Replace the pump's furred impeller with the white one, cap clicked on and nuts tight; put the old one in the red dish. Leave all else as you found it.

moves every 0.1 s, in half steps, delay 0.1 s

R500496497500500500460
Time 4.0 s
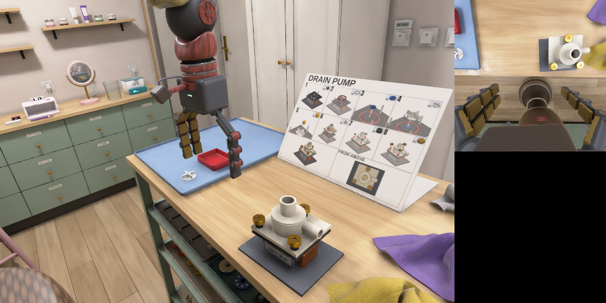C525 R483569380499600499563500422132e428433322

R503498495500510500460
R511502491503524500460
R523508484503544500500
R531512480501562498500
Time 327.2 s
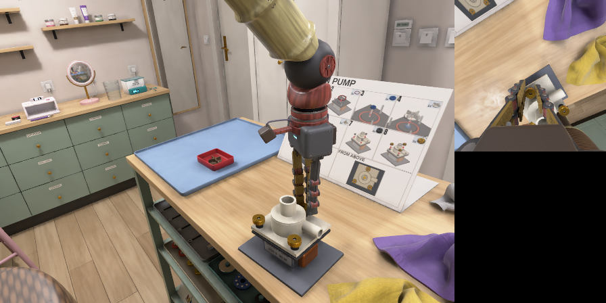C525 R530593376500600500517500401022e462455333

R498496496500538500500
R497496500500478500500
R497496505500420500500
R496496509500386500500
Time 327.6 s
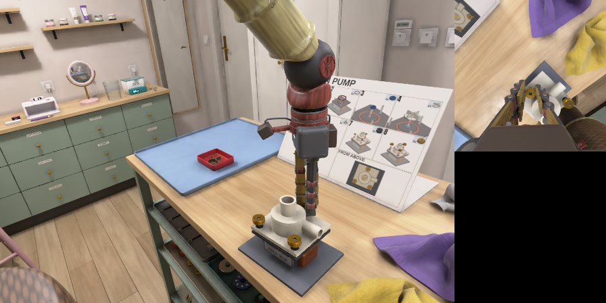C525 R530593376500600500494500400024e462455333

R496498509498382499500
R495498507498396499500
R493498503498414499486
R494496501500436500500
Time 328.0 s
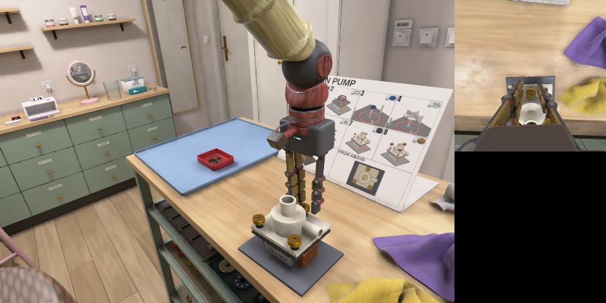C525 R530593378500600500571500429032e462455334

R496496499500462500500
R500496497502522501500
R505496493502580501500
R504496491502614501500
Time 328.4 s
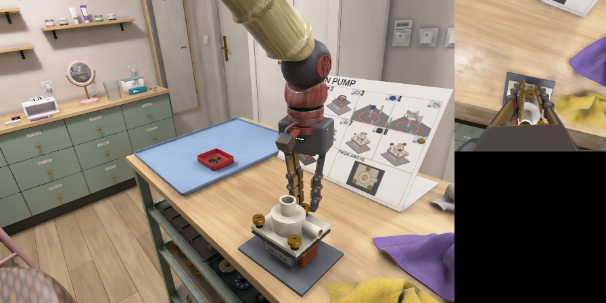C525 R529593378500600500576500435024e462455334

R502496490500618500492
R501496491500604500500
R499496492500586500515
R497496493500564500509
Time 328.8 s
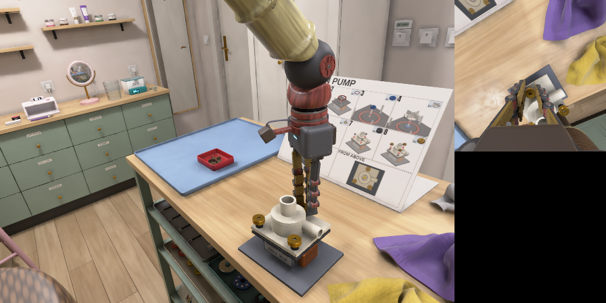C525 R530593376500600500517500401023e462455333

R498496496500538500500
R497496500500478500500
R498496506500420500500
R497496508500386500500
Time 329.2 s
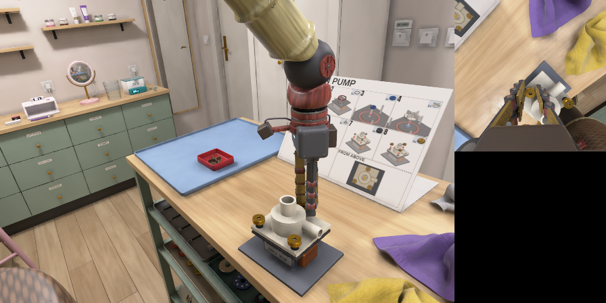C525 R530593376500600500502500400028e462455333

R494498508500382500500
R494498505498396499500
R495498504500414497486
R496496502501436498500
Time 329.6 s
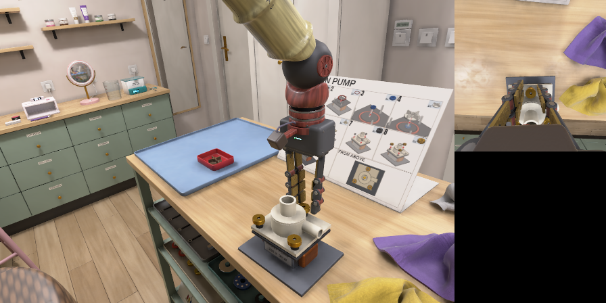C525 R529593377500600500566500424032e462455334

R496496499500462500500
R501496496500522500500
R504496491502582501500
R505496489502614501492
